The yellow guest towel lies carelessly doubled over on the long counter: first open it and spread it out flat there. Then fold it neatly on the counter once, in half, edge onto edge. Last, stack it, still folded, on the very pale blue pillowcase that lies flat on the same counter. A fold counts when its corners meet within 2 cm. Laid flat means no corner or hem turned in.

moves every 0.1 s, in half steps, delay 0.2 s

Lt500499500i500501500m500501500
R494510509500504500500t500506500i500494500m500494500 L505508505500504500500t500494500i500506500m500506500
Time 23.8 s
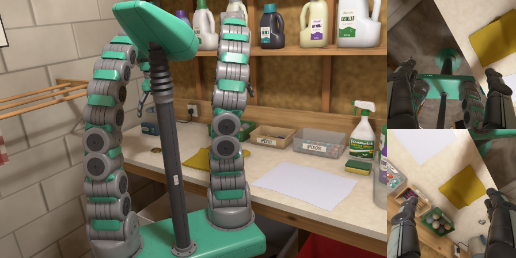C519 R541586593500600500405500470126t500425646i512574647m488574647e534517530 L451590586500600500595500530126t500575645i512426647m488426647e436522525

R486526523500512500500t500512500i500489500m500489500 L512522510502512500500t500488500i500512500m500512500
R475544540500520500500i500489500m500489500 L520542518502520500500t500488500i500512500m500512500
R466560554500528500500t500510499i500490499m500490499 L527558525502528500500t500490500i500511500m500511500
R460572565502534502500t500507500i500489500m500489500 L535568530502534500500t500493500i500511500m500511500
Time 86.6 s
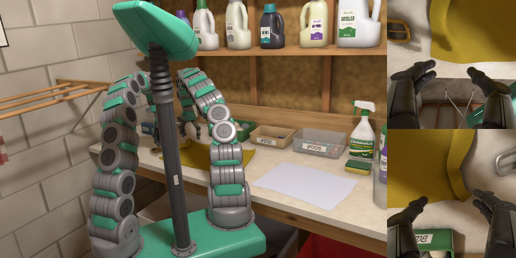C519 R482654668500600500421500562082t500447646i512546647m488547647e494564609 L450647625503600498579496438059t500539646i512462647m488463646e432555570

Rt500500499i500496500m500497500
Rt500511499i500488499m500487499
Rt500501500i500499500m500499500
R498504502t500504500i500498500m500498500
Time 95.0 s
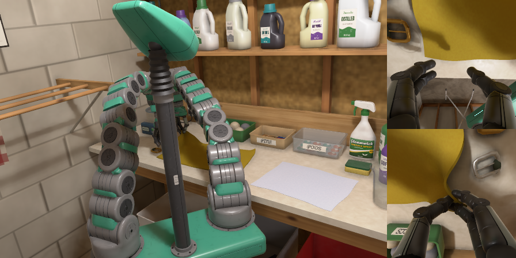C519 R471649675505600496422506562000t500496645i512508648m488495644e487570618 L450647625503600498578496438059t500539646i512462647m488463646e432555570

hold
hold
hold
hold
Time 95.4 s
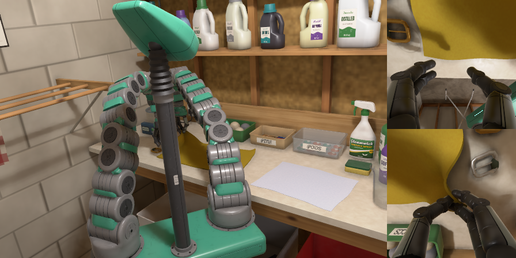C519 R471649675504600497422505562000t500496645i512508648m488495644e488570618 L450647625503600498579496438059t500539646i512462647m488463646e432555570

R493514507
R487530515
R483538518
R485538517
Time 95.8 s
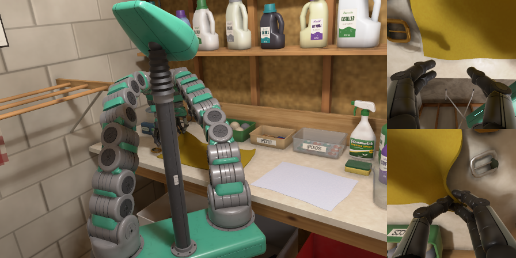C519 R470651677504600497422505562000t500496645i512508648m488495644e487573620 L450647625503600498579496438059t500539646i512462647m488463646e432555570

R489532515
R490526512
R492526510
R493526507
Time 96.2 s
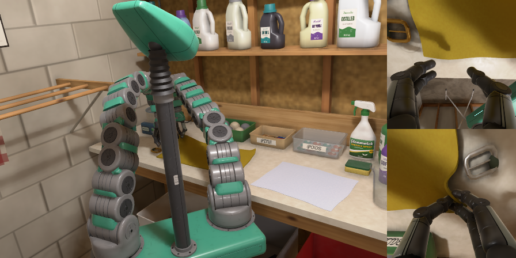C519 R467659680504600496422506562000t500496645i512508648m488495644e485580624 L450647625503600498579496438059t500539646i512462647m488463646e432555570

R495516505
hold
R500500500
hold
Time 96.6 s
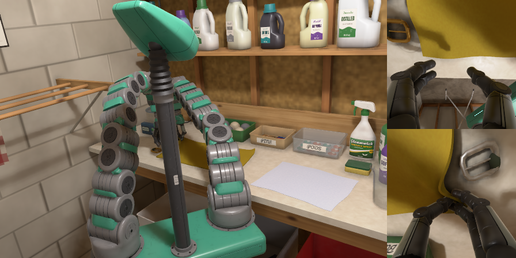C519 R466662681504600496422506562000t500496645i512508649m488495644e484583625 L450647625503600498579496438059t500539646i512462647m488463646e432555570

hold
Rm500483488
Rt500519488i500480489m500493494
Rt500496497i500500496m500514501
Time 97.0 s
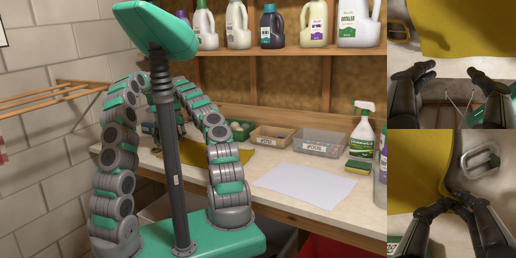C519 R466662681504600497422505562000t500496645i512508649m488495644e484582625 L450646625503600498579496438059t500539646i512462647m488463646e432555570

Rt500480500i500515498m500523502
Rt500476501i500517498m500527503
Rt500476502i500518499m500525503
Rt500490501i500508500m500513501
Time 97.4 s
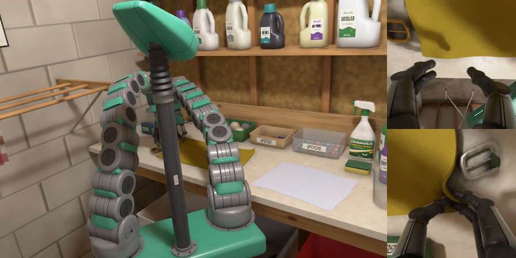C519 R466662681504600497422505562015t500482645i512518646m488512645e484582625 L450647625503600498579496438059t500539646i512462647m488463646e432555570

Rt500499500m500508500
hold
hold
Ri500499500
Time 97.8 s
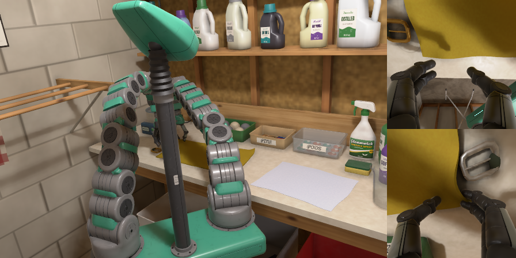C519 R466662681504600497422505562036t500473645i512526646m488526646e484582625 L450647625503600498579496438059t500539646i512462647m488463646e432555570

hold
hold
R499484504t500493500i500506500m500508500
R497470507t500488500i500512500m500516500
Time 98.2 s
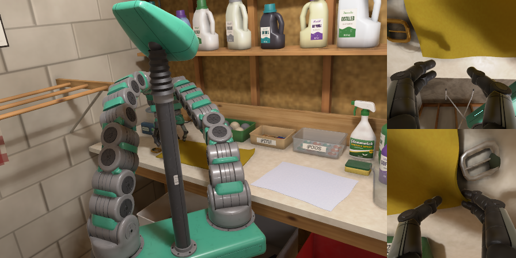C519 R466662681504600497422505562035t500474645i512526646m488527646e484582625 L450647625503600498579496438059t500539646i512462647m488463646e432555570

R498462502t500488500m500517500
R504458497m500510500
R518454488503500504500m500501500
R528458478505500505500m500496500
